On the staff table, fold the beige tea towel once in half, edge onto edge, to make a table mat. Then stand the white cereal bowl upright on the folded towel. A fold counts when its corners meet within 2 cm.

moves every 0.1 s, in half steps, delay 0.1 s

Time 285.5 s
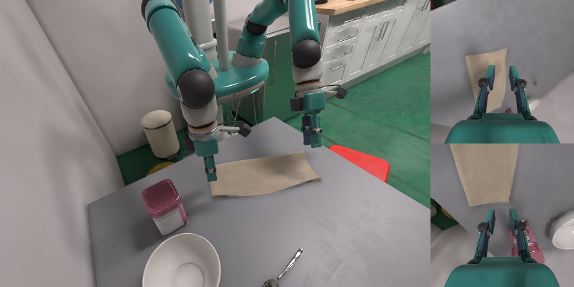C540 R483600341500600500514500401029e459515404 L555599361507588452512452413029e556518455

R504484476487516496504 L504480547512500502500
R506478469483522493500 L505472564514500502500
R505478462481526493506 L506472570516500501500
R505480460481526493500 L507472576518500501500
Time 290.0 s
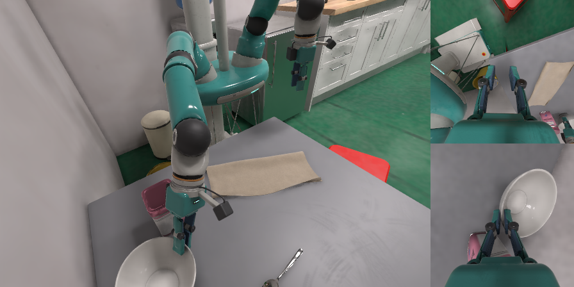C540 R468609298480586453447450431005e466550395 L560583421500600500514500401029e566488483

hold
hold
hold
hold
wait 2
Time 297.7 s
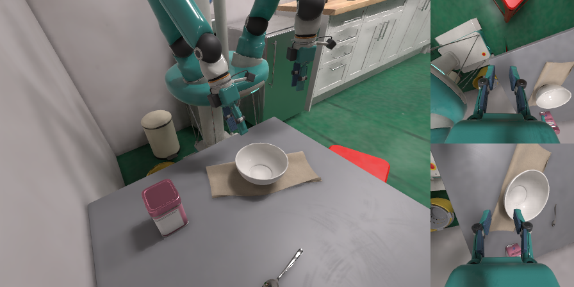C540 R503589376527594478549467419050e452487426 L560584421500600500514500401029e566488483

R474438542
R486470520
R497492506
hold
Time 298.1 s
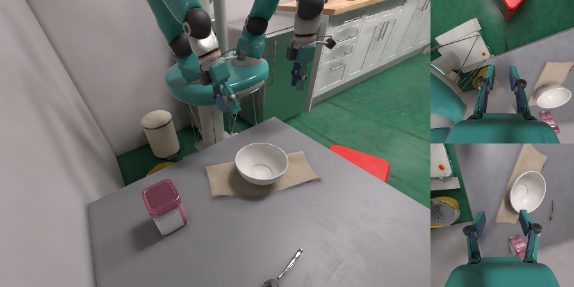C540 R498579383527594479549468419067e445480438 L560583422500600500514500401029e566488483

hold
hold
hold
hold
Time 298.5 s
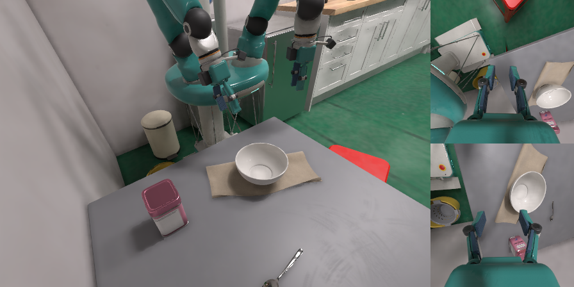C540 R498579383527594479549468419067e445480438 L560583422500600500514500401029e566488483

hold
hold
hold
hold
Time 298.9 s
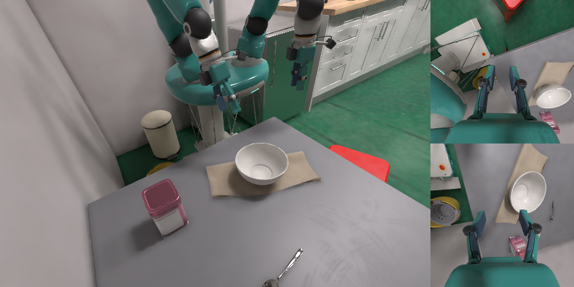C540 R498579383527594479549468419067e445480438 L560583422500600500514500401029e566488483

hold
hold
hold
hold
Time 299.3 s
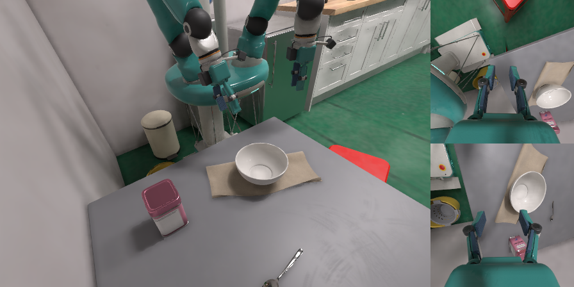C540 R498579383527594479549468419067e445480438 L560583422500600500514500401029e566488483

done
